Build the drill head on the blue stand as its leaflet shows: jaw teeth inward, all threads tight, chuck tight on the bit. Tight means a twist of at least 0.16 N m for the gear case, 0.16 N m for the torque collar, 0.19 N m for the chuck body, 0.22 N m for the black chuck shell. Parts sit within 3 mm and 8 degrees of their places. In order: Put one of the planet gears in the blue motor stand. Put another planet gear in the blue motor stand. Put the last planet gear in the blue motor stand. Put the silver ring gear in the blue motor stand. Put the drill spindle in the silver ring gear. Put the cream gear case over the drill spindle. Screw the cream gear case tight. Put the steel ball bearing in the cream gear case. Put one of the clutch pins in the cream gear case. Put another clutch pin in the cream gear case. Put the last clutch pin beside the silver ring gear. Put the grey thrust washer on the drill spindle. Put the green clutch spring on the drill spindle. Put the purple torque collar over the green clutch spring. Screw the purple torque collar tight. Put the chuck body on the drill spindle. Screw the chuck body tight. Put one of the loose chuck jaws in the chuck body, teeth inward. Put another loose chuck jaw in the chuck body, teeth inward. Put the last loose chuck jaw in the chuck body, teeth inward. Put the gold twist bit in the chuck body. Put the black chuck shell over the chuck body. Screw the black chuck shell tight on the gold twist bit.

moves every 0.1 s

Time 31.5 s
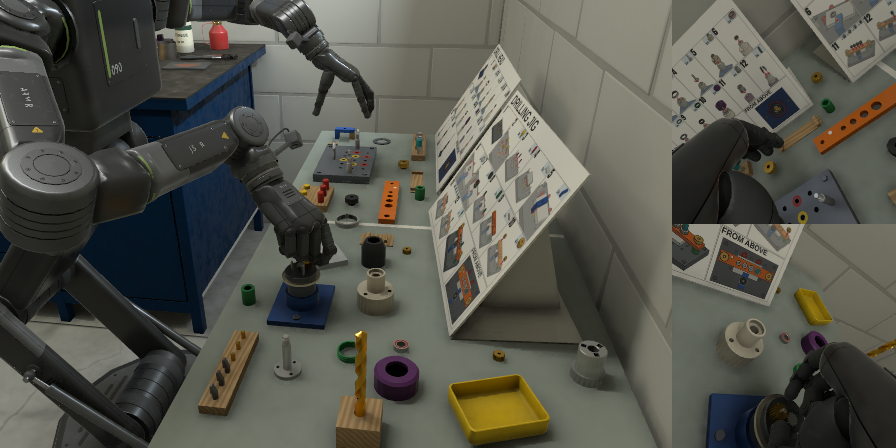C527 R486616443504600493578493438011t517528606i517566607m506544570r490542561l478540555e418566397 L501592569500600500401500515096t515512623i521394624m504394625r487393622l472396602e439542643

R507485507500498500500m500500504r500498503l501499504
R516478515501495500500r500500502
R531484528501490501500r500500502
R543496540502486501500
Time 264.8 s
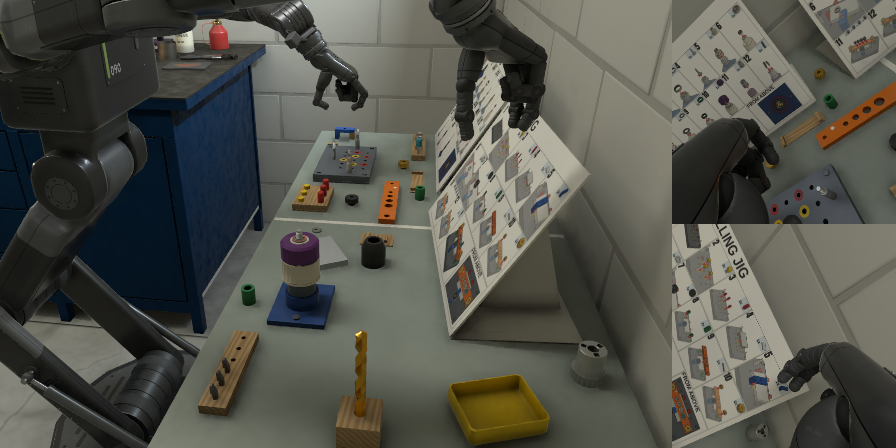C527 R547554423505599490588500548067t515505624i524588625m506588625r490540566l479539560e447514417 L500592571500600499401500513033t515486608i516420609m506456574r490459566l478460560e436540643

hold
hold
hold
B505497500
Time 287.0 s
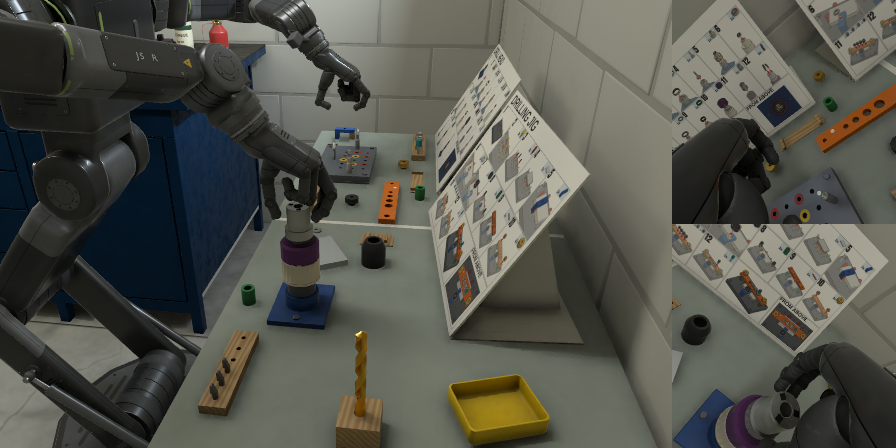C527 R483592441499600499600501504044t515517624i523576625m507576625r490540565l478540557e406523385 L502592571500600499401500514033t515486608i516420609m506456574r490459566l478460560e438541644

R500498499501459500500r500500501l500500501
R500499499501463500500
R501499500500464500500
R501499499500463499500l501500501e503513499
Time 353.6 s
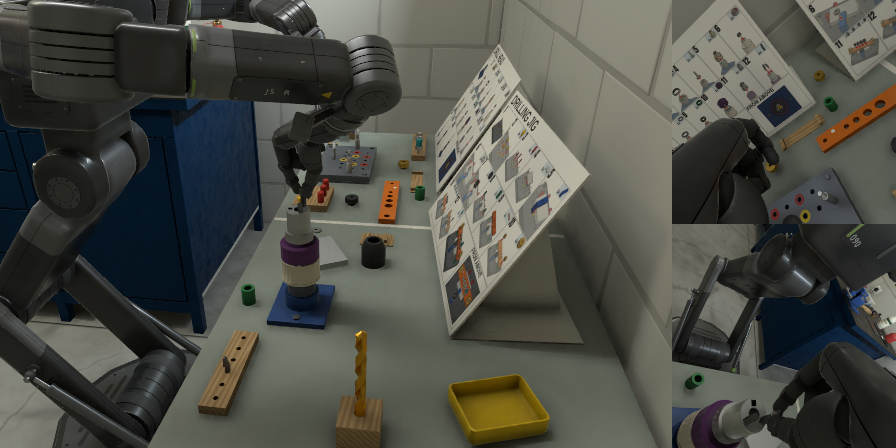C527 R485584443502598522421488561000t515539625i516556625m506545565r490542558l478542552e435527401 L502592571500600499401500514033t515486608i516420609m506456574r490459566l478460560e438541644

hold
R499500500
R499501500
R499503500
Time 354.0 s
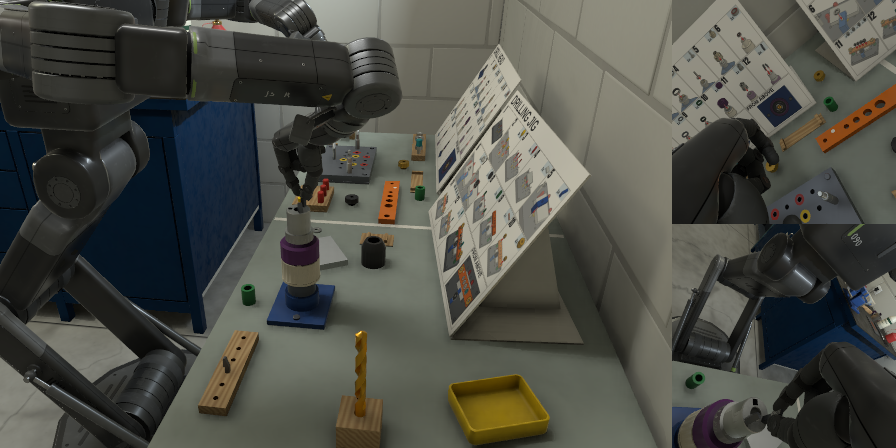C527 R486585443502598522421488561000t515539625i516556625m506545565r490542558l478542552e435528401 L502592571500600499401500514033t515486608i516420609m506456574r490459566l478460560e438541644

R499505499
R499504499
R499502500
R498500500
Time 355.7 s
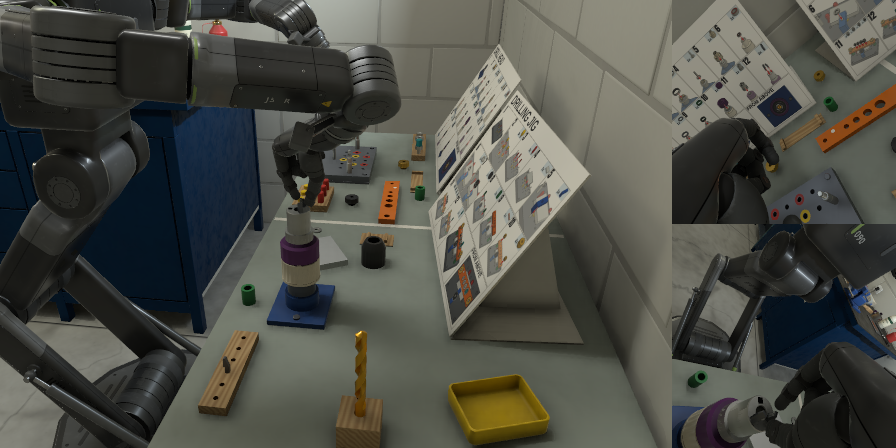C527 R485586443502598521422488561003t515534625i516560625m507545566r490542559l478541554e435529401 L502592571500600499401500514033t515486608i516420609m506456574r490459566l478460560e438541644

R496472495500506500500m500500504r500497504l500499503e491487493
R487476480500512500500e474488480
R477493463501519500500m500500502r500500502l500500502
R471514452501525500500r500500502
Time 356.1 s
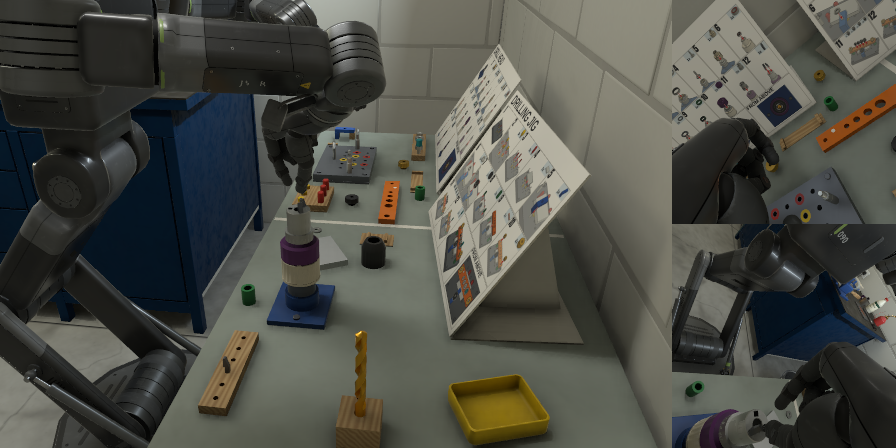C527 R482579436505598521431488572004t515534625i516560625m507545571r490539563l478540557e426525394 L502592571500600499401500514033t515486608i516420609m506456574r490459566l478460560e438541644

R470529451501528500500m500500502
R471538453500530500500m500500502r500501501
R472540456500531499500r500501502l501499501
R473541458500531499500r500501501e445509484
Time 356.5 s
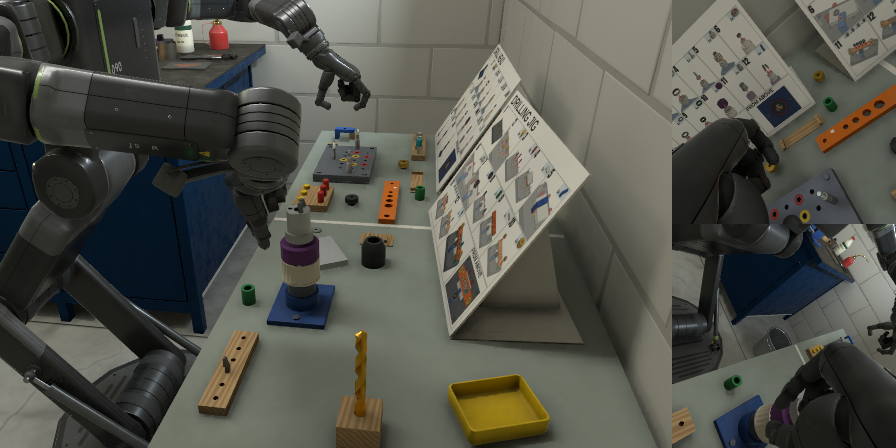C527 R471592418513597518464487592003t515534625i516560625m507544573r490540565l479540559e403532384 L502592571500600500401500514033t515486608i516420609m506456574r490459566l478460560e438541644

R474543459500530500500m500499501
R477546463500528500500
R480548467499525500500
R486543478499519500500
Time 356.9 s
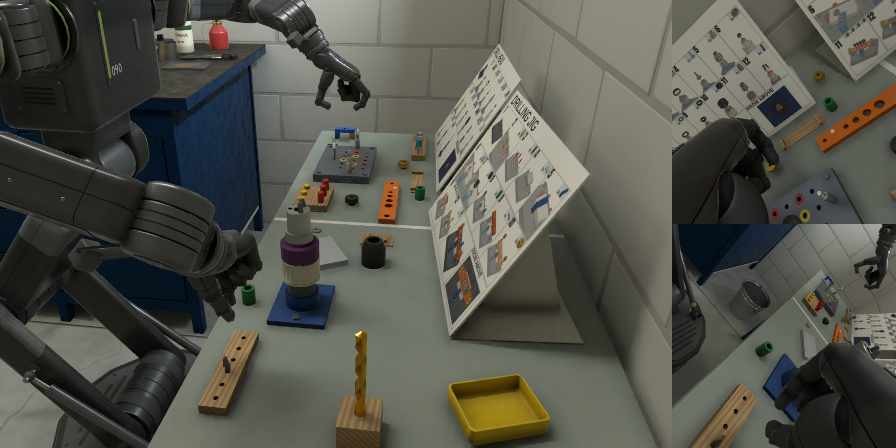C527 R462610403519597512500487599003t515534625i516560625m507543574r490540566l479539560e388535381 L502592571500600500401500514033t515486608i516420609m506456574r490459566l478460560e438541644

R492535487499513499500
R497520496500507499500
hold
hold
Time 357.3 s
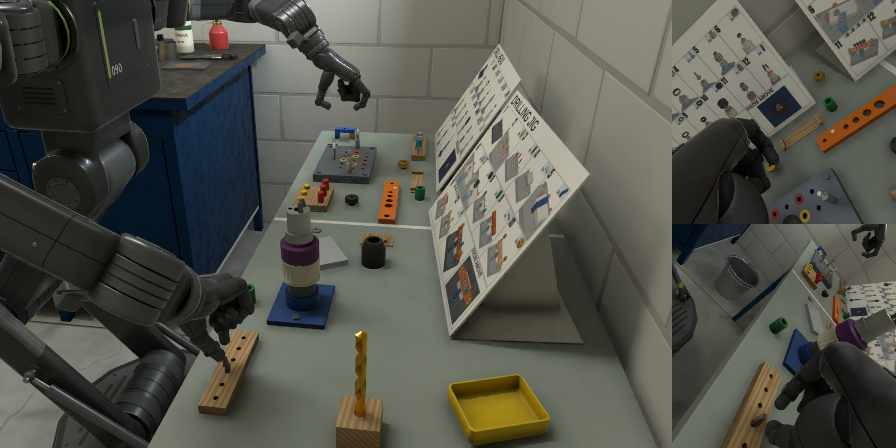C527 R460619400521597510512488598003t515534625i516560625m507543574r490540566l479539560e386537381 L502592571500600500401500514033t515486608i516420609m506456574r490459566l478460560e438541644

R500499501
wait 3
R501499501
hold
R501499501
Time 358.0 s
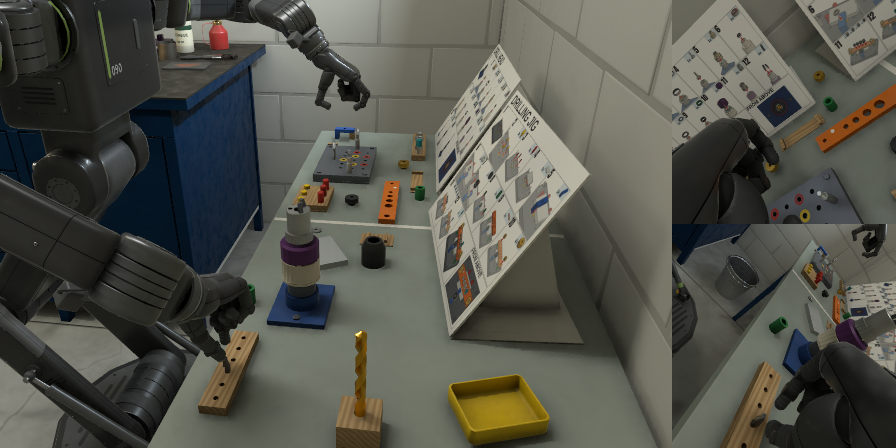C527 R460619400521597510512488599003t515534625i516560625m507543574r490540566l479539560e386537381 L502592571500600500401500514033t515486608i516420609m506456574r490459566l478460560e438541644

hold
hold
R500507502
R500514502500501500500
R500517502
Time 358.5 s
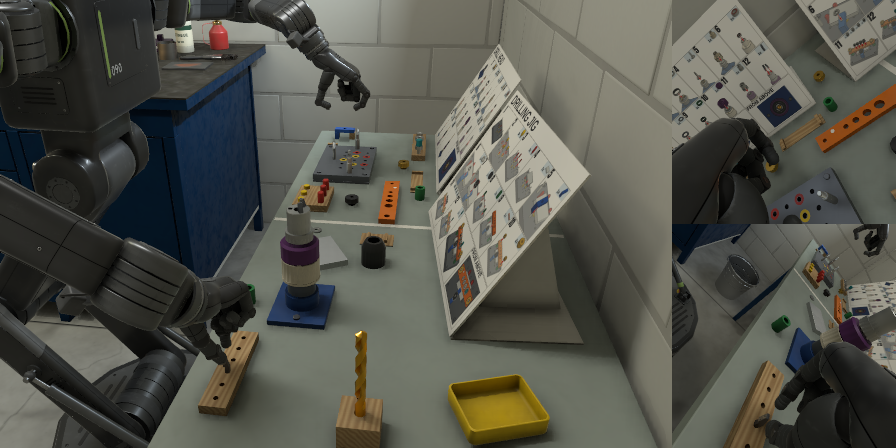C527 R460622400521597510512488598003t515534625i516560625m507543574r490540566l479539560e387538381 L502592571500600500401500514033t515486608i516420609m506456574r490459566l478460560e438541644

R500514501
R500509501
hold
hold
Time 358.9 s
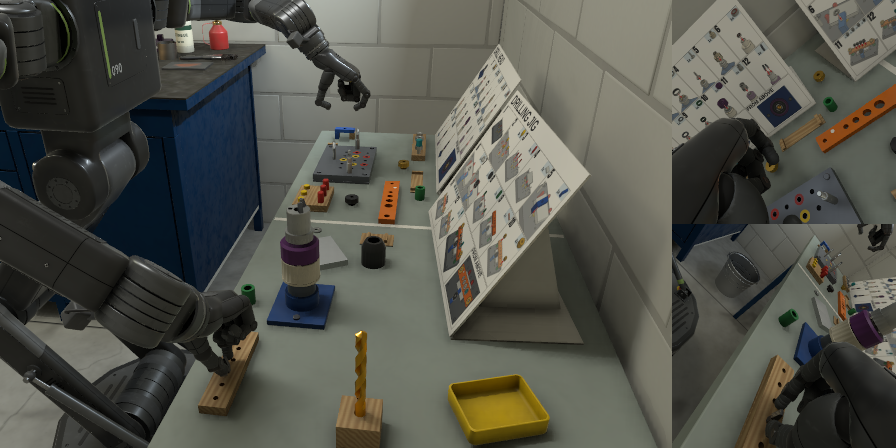C527 R460626400521597510513488598003t515534625i516560625m507543574r490540566l479539560e389539381 L502592571500600500401500514033t515486608i516420609m506456574r490459566l478460560e438541644

hold
Rt500506500i500495500
hold
Rt500506500i500495500
Rt500501500i501494500
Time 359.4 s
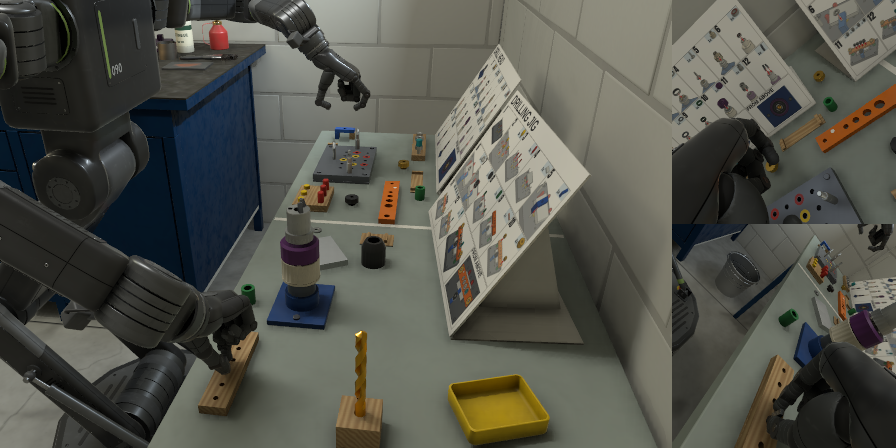C527 R460626400521597509513488598000t515537625i516557626m507543574r490540566l479539560e389539381 L502592571500600500401500514033t515486608i516420609m506456574r490459566l478460560e438541644

Rt501505498i501496498
Rt501508497i501492497m500500497r500500497l500500497
Rt501509497i501494497
Rt501510497i501492497m500500497r500500497
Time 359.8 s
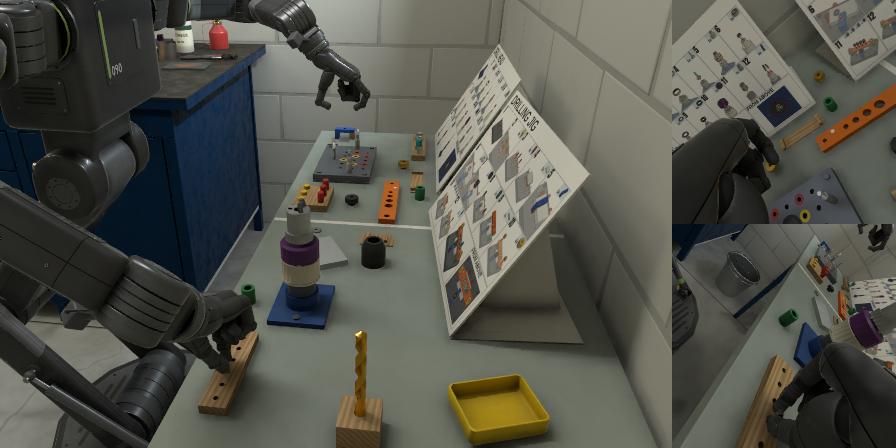C527 R460626400521597509513488598000t515538624i516555626m507544572r491540564l479539557e389539381 L502592571500600500401500514033t515486608i516420609m506456574r490459566l478460560e438541644

Rt501509498m500500497r500500497l501500498
R500497501i501492498m500500497l501501498
R500488501500503500500m500500497r500500497l500501498
R501477502500507500500t501509497m500500497l500500498
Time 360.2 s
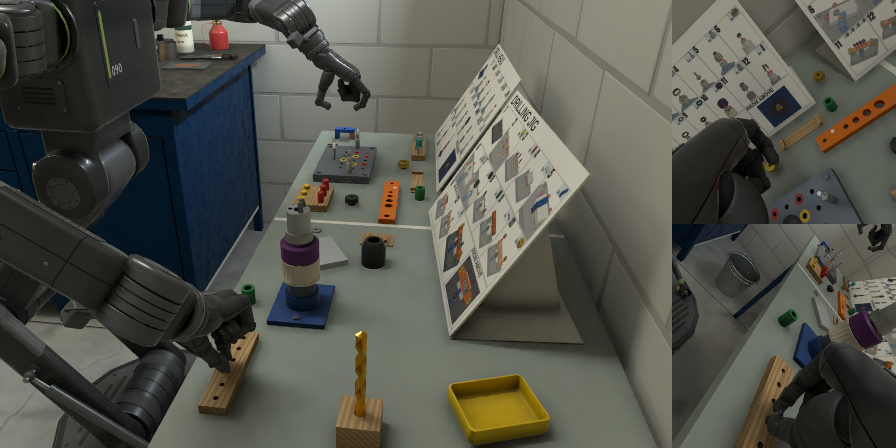C527 R460625400521597509514488598000t515539625i516555626m507544569r491540561l479540555e388538381 L502592571500600500401500514033t515486608i516420609m506456574r490459566l478460560e438541644

R502469505500517500500
R502469508500525500500m500500497r499501498l500501498
R503471511500532500500
R505473513500534500500
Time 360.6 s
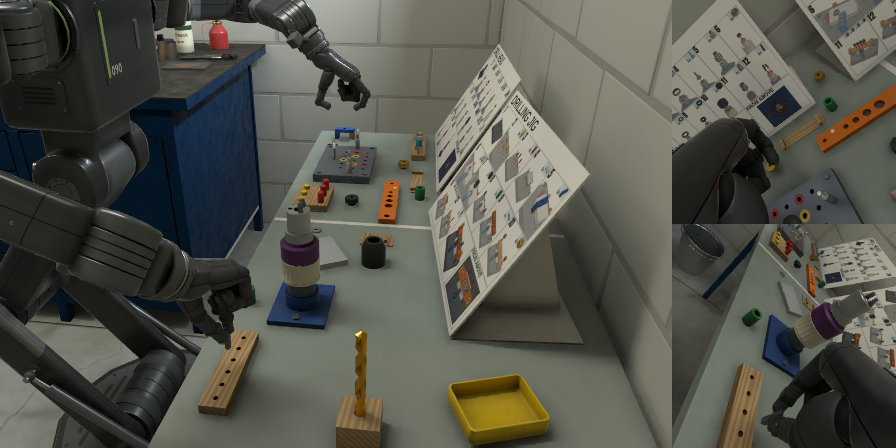C527 R461614402522597502542488590000t515539625i516555626m507544565r490540558l479541553e375536381 L502592571500600500401500514033t515486608i516420609m506456574r490459566l478460560e438541644

R506477514500533500500
R507480513500530500500m500501499r500502499
R506483512500528500500
R506485512500525500500
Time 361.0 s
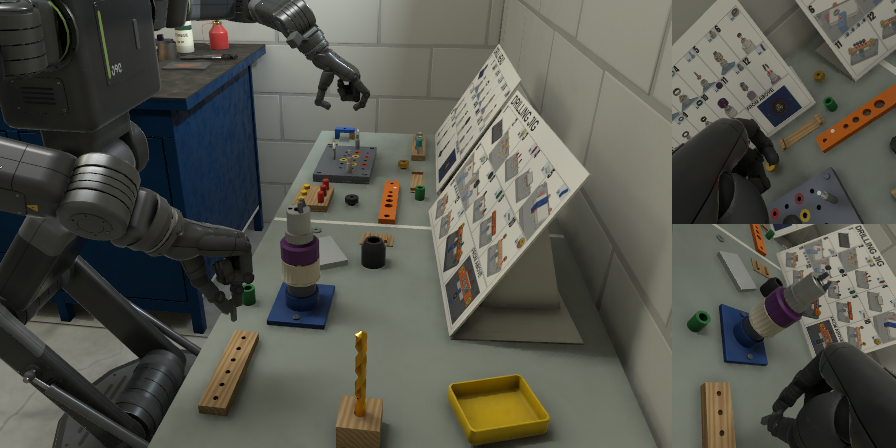C527 R464606407521597493574489566000t515539625i516555626m507545564r490542557l478541552e366534382 L501592571500600500401500514033t515486608i516420609m506456574r490459566l478460560e438541644

R505487512500524500500
R505488511501524500500
R506488511501525500500
R507488511500525500500
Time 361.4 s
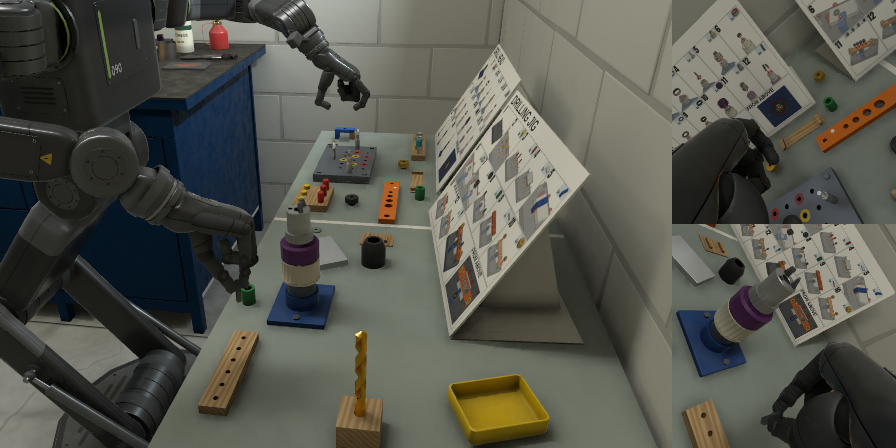C527 R465602411518598487591489539000t515539625i516555626m507545564r490542557l478541552e365534382 L501592571500600500401500514033t515486608i516420609m506456574r490459566l478460560e438541644

R508487512499528500500
R508486514499532500500
R510484516500535500500
R510484516500536499500e554498497
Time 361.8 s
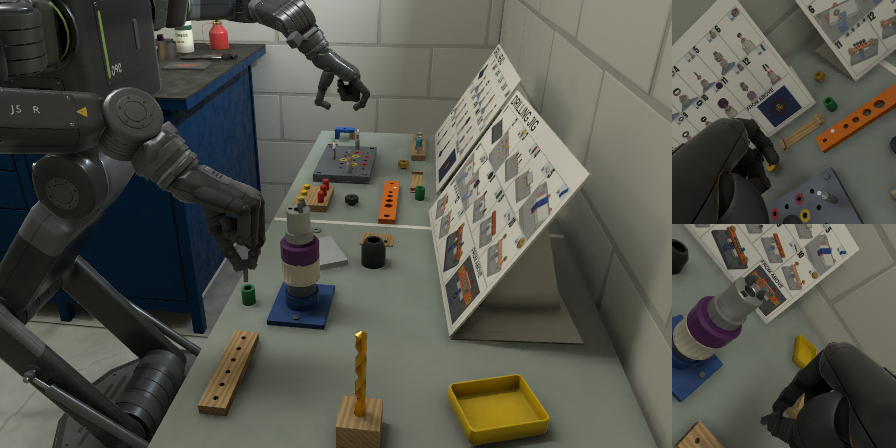C527 R468597416511598481599489501000t515539625i516555626m507545564r490542557l478541552e374535381 L501592571500600500401500514033t515486608i516420609m506456574r490459566l478460560e438541644

R510485516500537500500
R510485515499537500500
R510487516500537501500
R510486516499536501500
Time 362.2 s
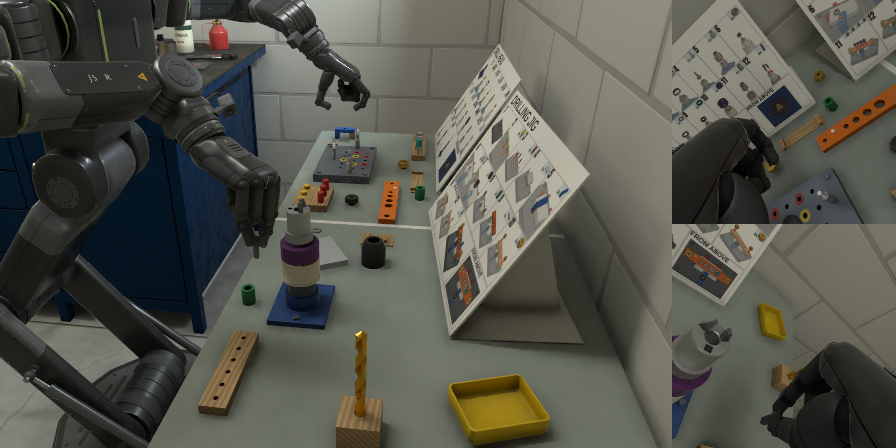C527 R471591421502598478588488455000t515539625i516555626m507545564r490542557l478541552e398533382 L502592571500600500401500514033t515486608i516420609m506456574r490459566l478460560e438541644

R509485517499537501500
R509485517499536502500e564494528
R509485518500537502500e559484531
R510484518500536501500e553469535 Le500500500
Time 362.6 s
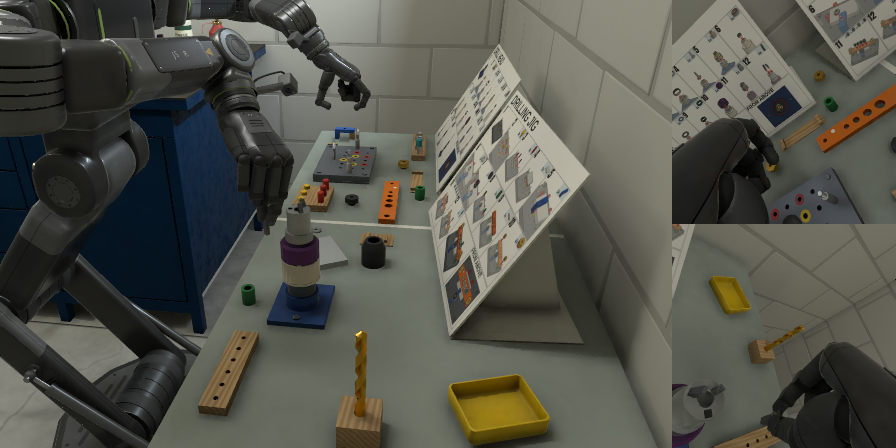C527 R475585428492598480558488419000t515539625i516555626m507545564r490542557l478541552e423531392 L502592571500600500401500514033t515486608i516420609m506456574r490459566l478460560e438540644

R510484518500536501500e547457540
R510481519500536501500e539454541
R510483520500535501500e533461541
R510485521500533501500e528470540
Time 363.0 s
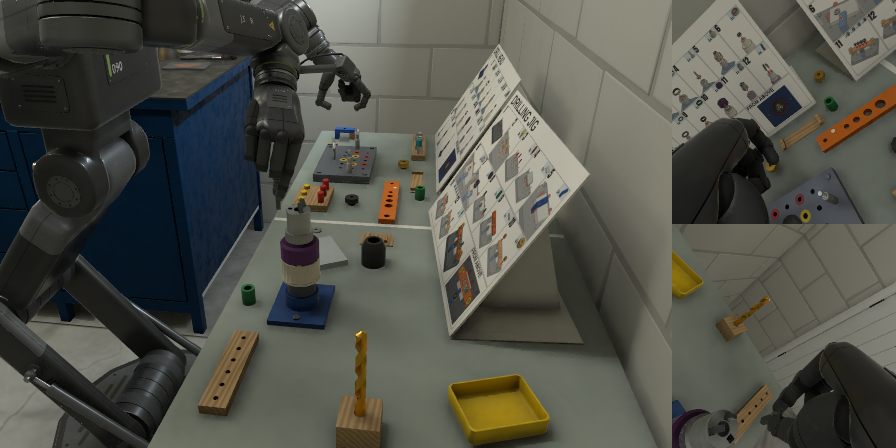C527 R479579436483597486515488402000t515539625i516555626m507545564r490542557l478541552e438515407 L502592571500600500401500514033t515486608i516420609m506456574r490459566l478460560e438541644

R509492518500526500500e521479533
R506502512500519500500e515487525
R503507506500511500500e509494515
R500506502501505500500e505498508
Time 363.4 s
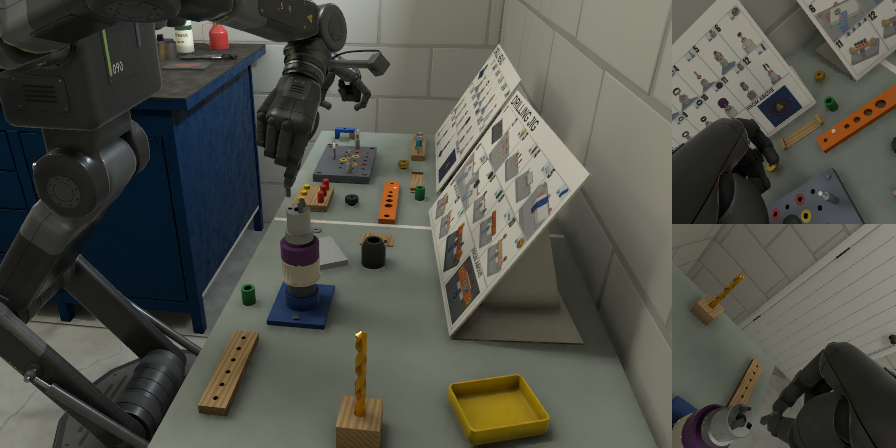C527 R482579441479597491487488402000t515539625i516555626m507545564r490542557l478541552e445509417 L502592571500600499401500514033t515486608i516420609m506456574r490459566l478460560e438540644

R499502500
hold
R499499499500500500500
hold
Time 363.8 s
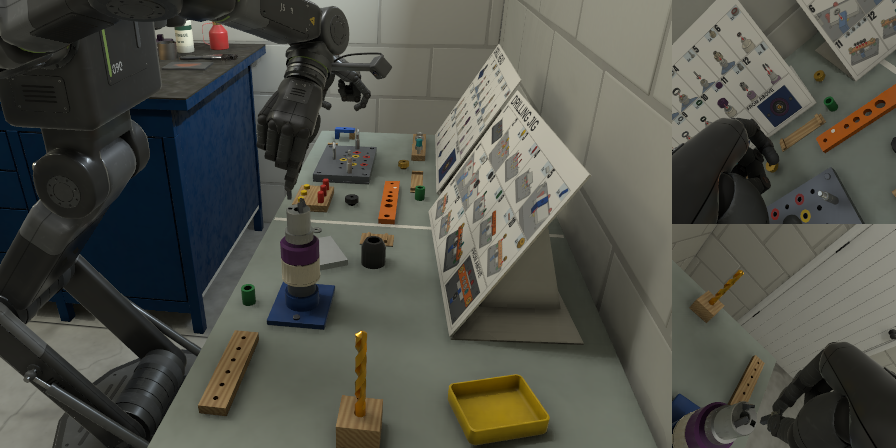C527 R482580442479597492485489402000t515539625i516555626m507545564r490542557l478541552e445509417 L502592571500600499401500514033t515486608i516420609m506456574r490459566l478460560e438540644

hold
Rt501507498i502491497
hold
R498499498
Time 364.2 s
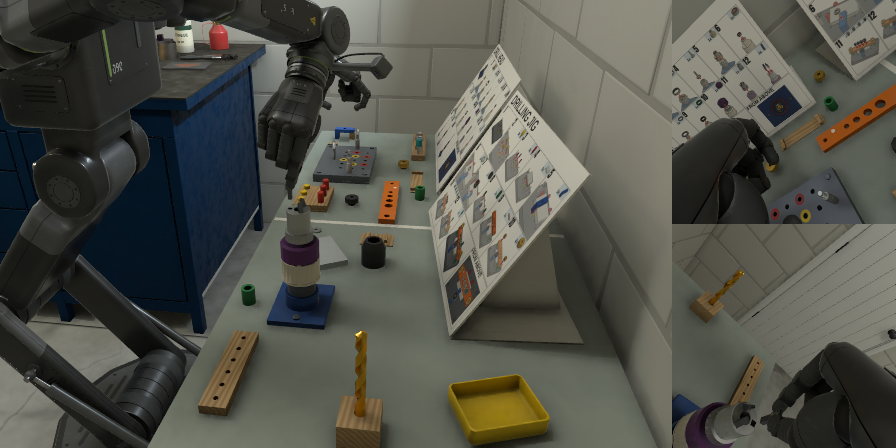C527 R482580442479597492485488402000t515539625i517555626m507545564r490542557l478541552e445509418 L502592571500600499401500514033t515486608i516420609m506456574r490459566l478460560e438540644

R497499498
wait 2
R499499499
hold
R499500499
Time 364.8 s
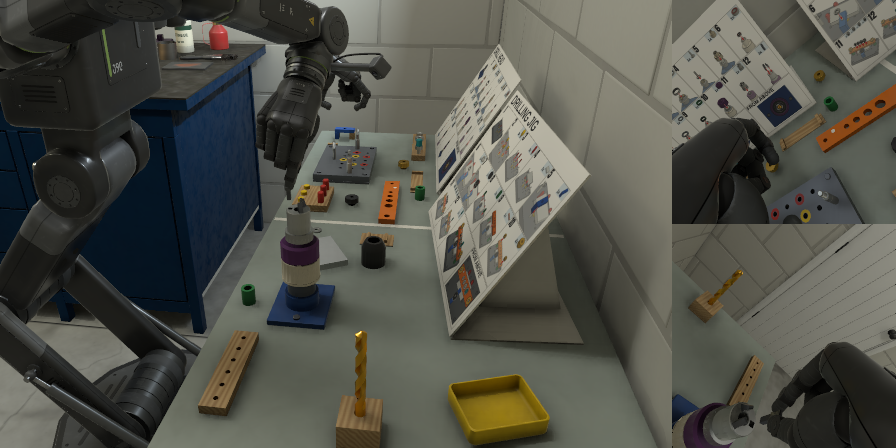C527 R481580441479597492485488402000t515539625i517555626m507545564r490542557l478541552e445509417 L502592571500600499401500514033t515486608i516420609m506456574r490459566l478460560e438540644

R499505499e501499502
R499511499500501499500e503496507
R499510500e503495507
hold
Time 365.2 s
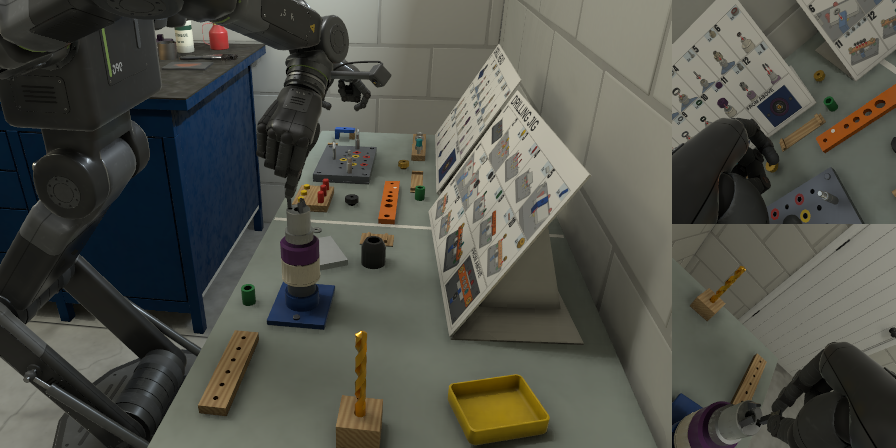C527 R481583441480598491485488402000t515539625i517555626m507545564r490542557l478541552e446508419 L502592571500600499401500514033t515486608i516420609m506456574r490459566l478460560e438541644

hold
R498500499500500500500
Rt502508498
hold
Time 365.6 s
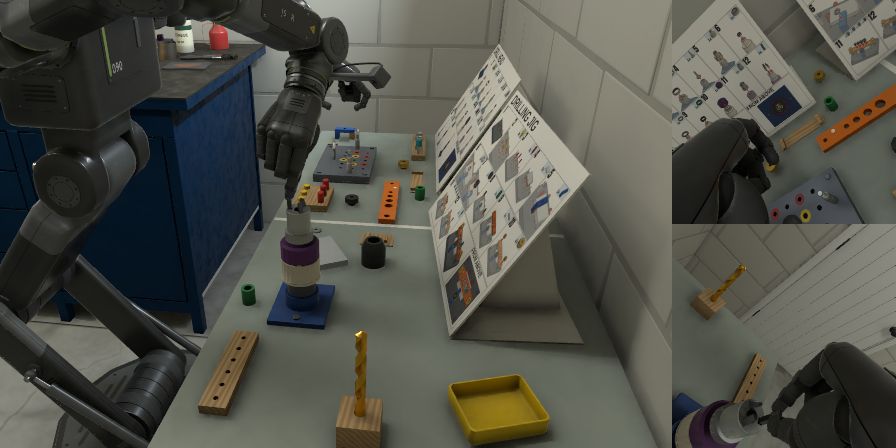C527 R481583441480598491485488402000t515538625i517555626m507545564r490542557l478541552e446507419 L502592571500600499401500514033t515486608i516420609m506456574r490459566l478460560e438540644

R499500499
hold
R499501499
hold
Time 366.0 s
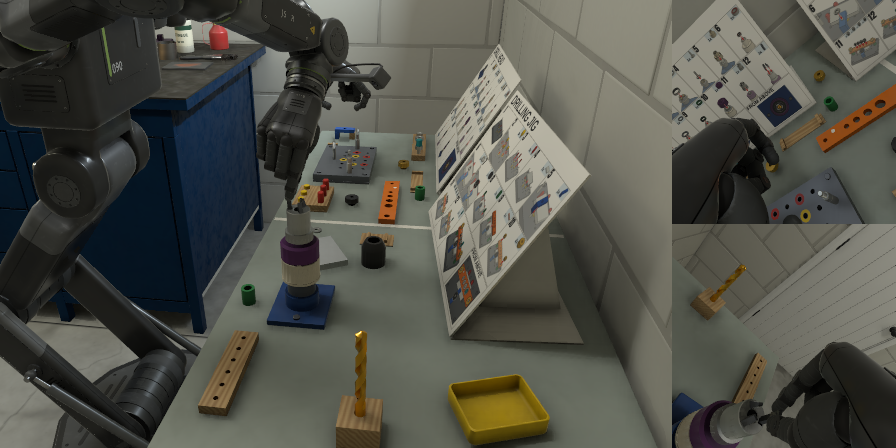C527 R481583441480598491485488402000t515538625i517555626m507545564r490542557l478541552e446508419 L502592571500600499401500514033t515486608i516420609m506456574r490459566l478460560e438540644

R499501499
R499499499
hold
hold
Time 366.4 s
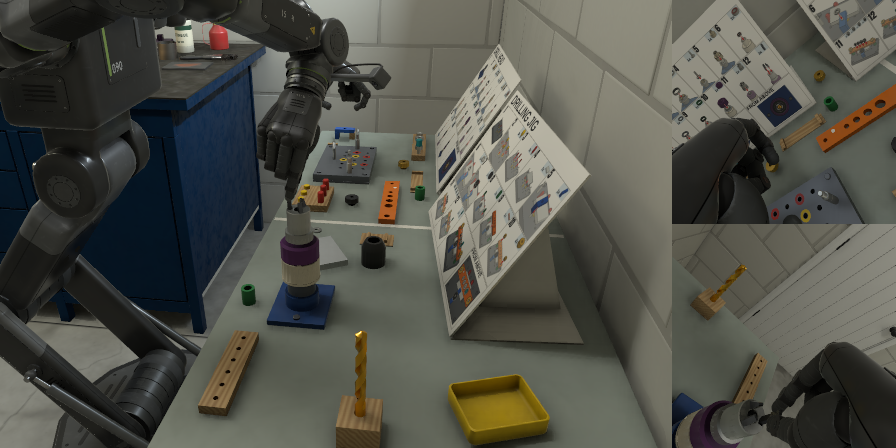C527 R481583441480598491485488402000t515538625i517555626m507545564r490542557l478541552e446508419 L502592571500600499401500514033t515486608i516420609m506456574r490459566l478460560e438540644

hold
hold
hold
R498491500e499491504
R498485500e497482507
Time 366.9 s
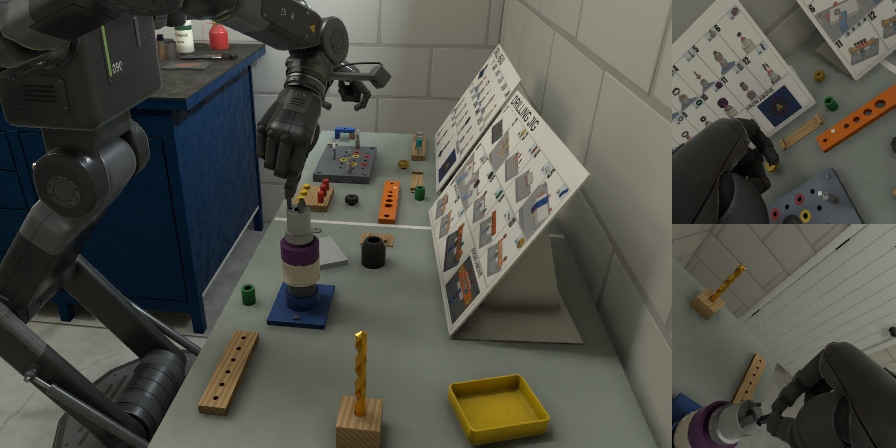C527 R481582441480598491484488402000t515538625i517555626m507545564r490542557l478541552e446507419 L502592571500600499401500514033t515486608i516420609m506456574r490459566l478460560e438540644

R498485500499500500500e497483507
R498493500
hold
hold
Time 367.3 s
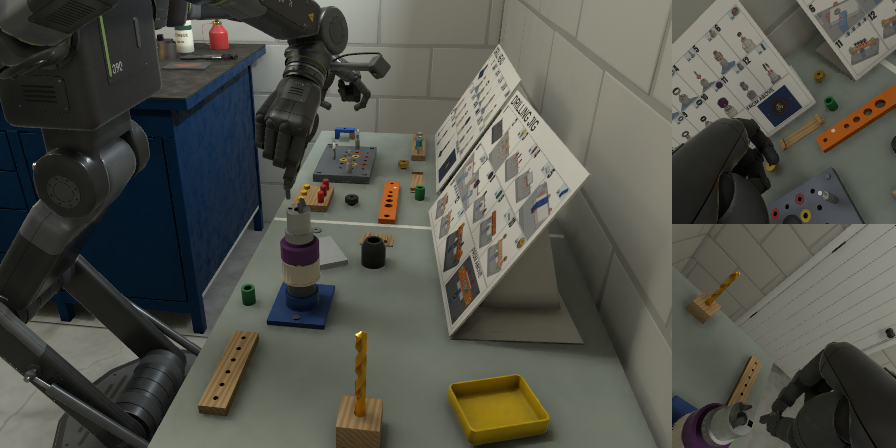C527 R481579441479597491484487402000t515538625i517555626m507545564r490542557l478541552e445503421 L502592571500600499401500514033t515486608i516420609m506456574r490459566l478460560e438540644

R500506498503501500500
R501511498504502500500
R501510498504501500500
R500504499
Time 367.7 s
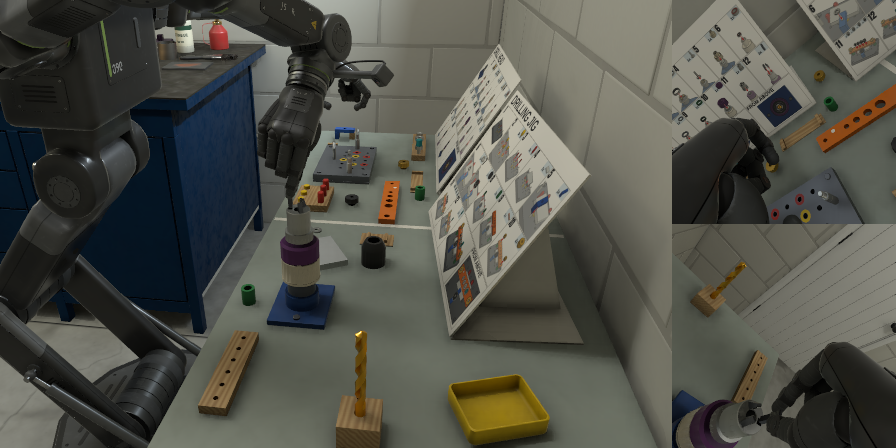C527 R482583441479598495483491402000t515538625i517555626m507545564r490542557l478541552e445505420 L502592571500600499401500514033t515486608i516420609m506456574r490459566l478460560e438540644

hold
hold
hold
R498500500
hold
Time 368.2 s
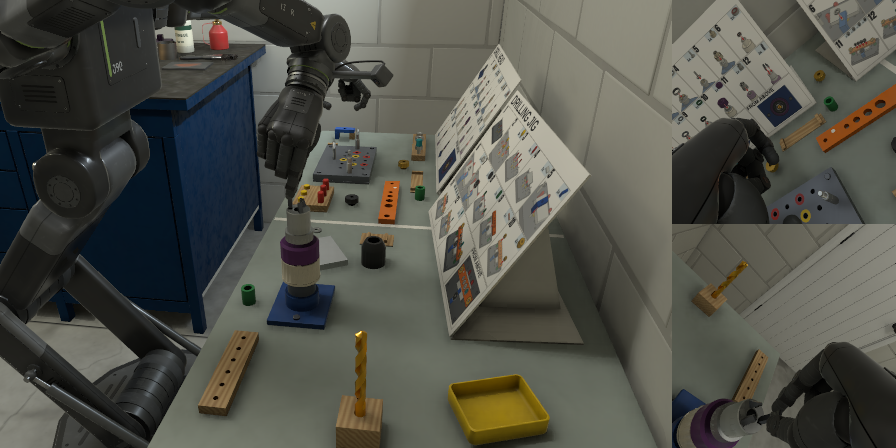C527 R482583441479598495483491402000t515538625i517555626m507545564r490542557l478541552e445505420 L502592571500600499401500514033t515486608i516420609m506456574r490459566l478460560e438540644

R498501500499500500500
hold
R499501499
Rt503508497
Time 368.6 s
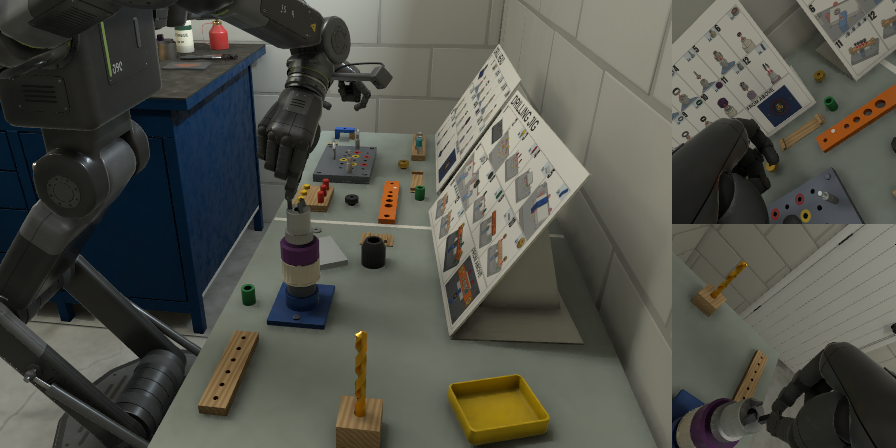C527 R481583441479598494483490402000t515538625i517555626m507545564r490542557l478541552e446505420 L502592571500600499401500514033t515486608i516420609m506456574r490459566l478460560e438540644

R499501499
hold
R499501500
hold
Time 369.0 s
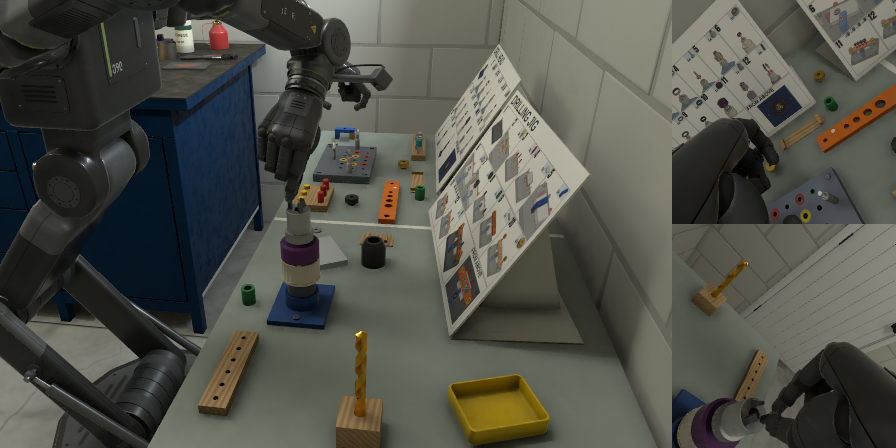C527 R481584441479598494483490402000t517538625i517555626m507545564r490542557l478541552e446505420 L502592571500600499401500514033t515486608i516420609m506456574r490459566l478460560e438540644

R499502499
R499503499
R499505499
R499504499
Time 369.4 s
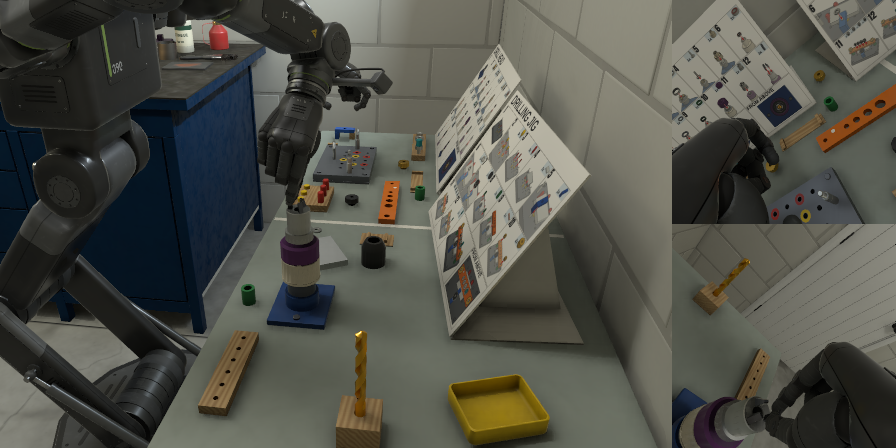C527 R482586441479598494483490402000t517538625i517555626m507545564r490542557l478541552e446506420 L502592571500600499401500514033t515486608i516420609m506456574r490459566l478460560e438540644

R499503499t500508498
hold
hold
hold
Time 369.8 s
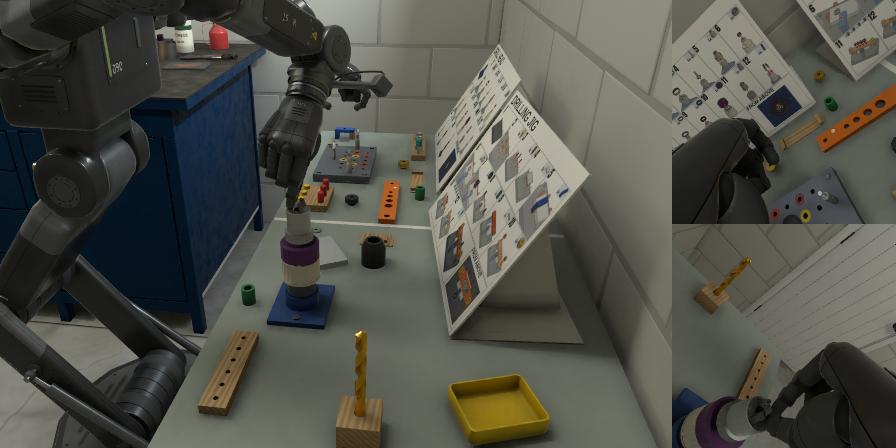C527 R482586441479598494483490402000t516538625i517555626m507545564r490542557l478541552e446507420 L502592571500600499401500514033t515486608i516420609m506456574r490459566l478460560e438540644

Rt501506498i500494498
Rt500502499i500498499
Rt500499500i500501500
Rt500499500
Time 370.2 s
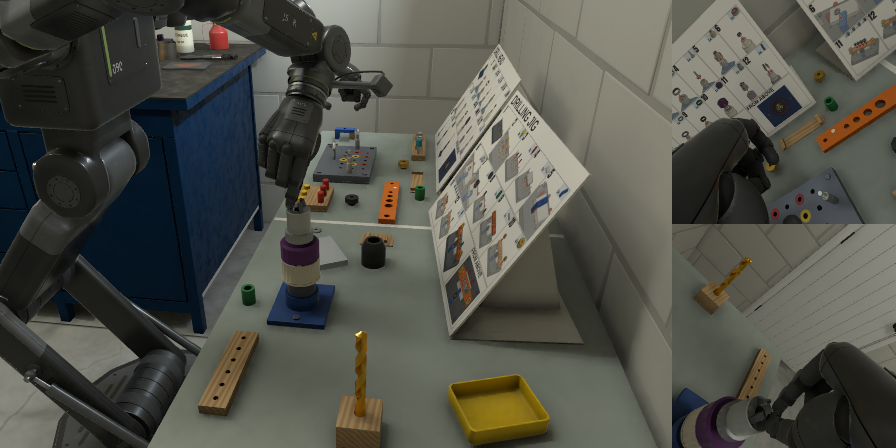C527 R482586441479598494483490402000t516537625i517556626m507545564r490542557l478541552e446507420 L502592571500600499401500514033t515486608i516420609m506456574r490459566l478460560e438540644

Rt500498500i500502500
Rt500498500i500502500
Rt500496500i499504500m500500502r500499501l500500501
Rt500497500m500498504r500500502l500500503
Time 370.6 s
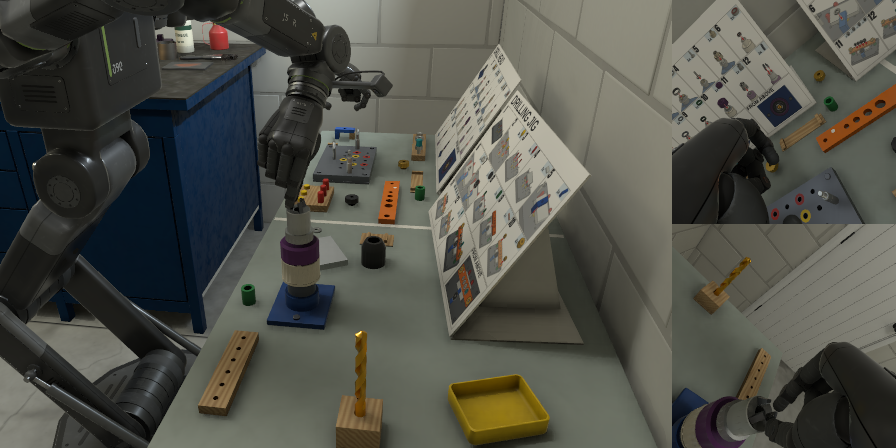C527 R482586441479598494483490402003t515534625i516559626m507545565r490542558l478541553e446507420 L502592571500600499401500514033t515486608i516420609m506456574r490459566l478460560e438540644

Rt500499500m500498505r500498506l500499503
Rm500500503l500500503
R499497499m500500502r500500504l500500502
R500488494500499500500m500500502r500500502l500500502
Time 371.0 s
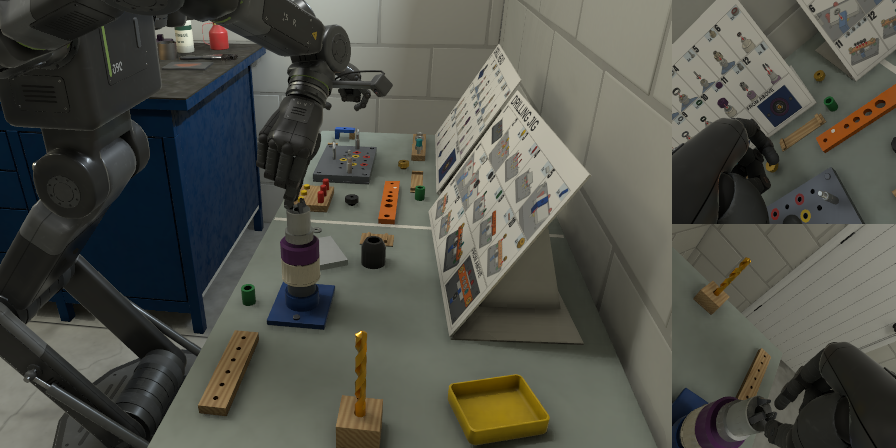C527 R482586441479598494483490402003t515533625i516560626m507543569r490541563l478541557e446507420 L502592571500600499401500514033t515486608i516420609m506456574r490459566l478460560e438540644

R503479486500497499500r500500502
R509481469500493497500m499500502r500500502l500500501
R514492452500489496500m499500502r500500502l500500501e478494475
R517503441500486495500m500500502e476500471
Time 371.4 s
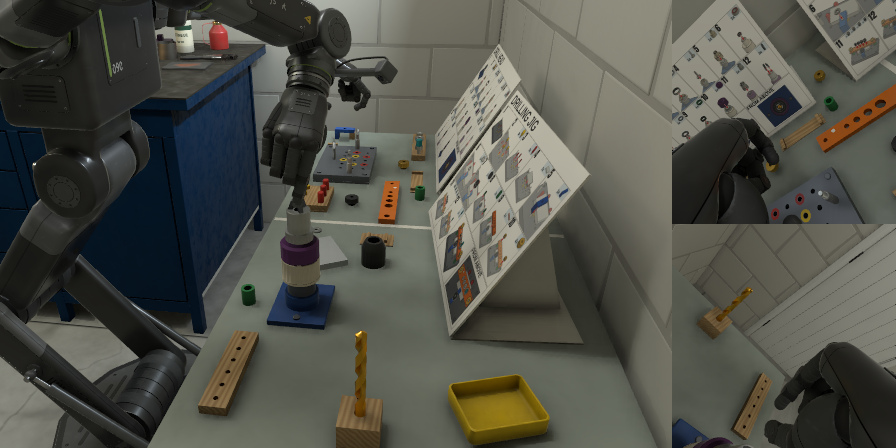C527 R486581428483598492493491401003t515533625i516560626m506543572r490540566l478540558e441504414 L502592571500600499401500514033t515486608i516420609m506456574r490459566l478460560e438540644

R518507439500484495500m500500502
R518509439501483494500m500501502l501499501e471518463
R518509440501483493500e468529460
R518510439501483493500e466536461
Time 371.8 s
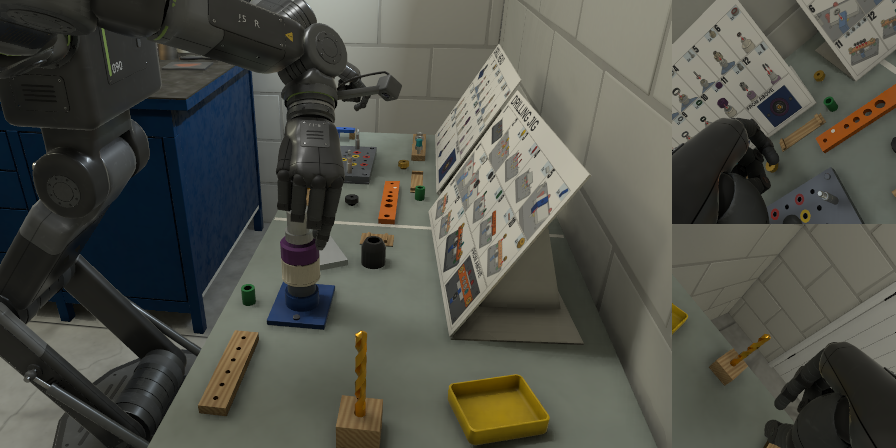C527 R494584405492599491515492401003t515533625i516560626m506544574r490540566l479540559e430509401 L502592571500600499401500514033t515486608i516420609m506456574r490459566l478460560e438540644

R518509439501483493500e466534467
R518509440501484494500e470527475
R518508442501486494500e475520482
R515507452500489496500e485512490
